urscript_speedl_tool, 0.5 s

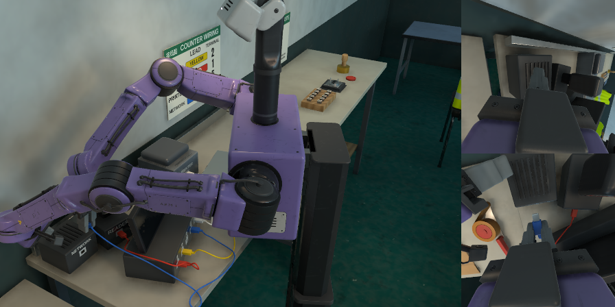R -395 826 968, -17 98 10, 49 0 87, 16. L -519 863 985, -1 70 72, 54 -60 59, 0. Base. Camera 992, 1 52 85, 100 -1 0

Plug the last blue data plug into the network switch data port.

speedl(in_tool([0.001, 0.000, 0.002, 0.00, 0.00, 0.00]), a=5) # right
rq_move(255) # right
speedl(in_tool([-0.001, -0.001, 0.001, 0.00, 0.00, 0.00]), a=5) # left
rq_move(255) # left
set_base([0.000, 0.000, 0.000])
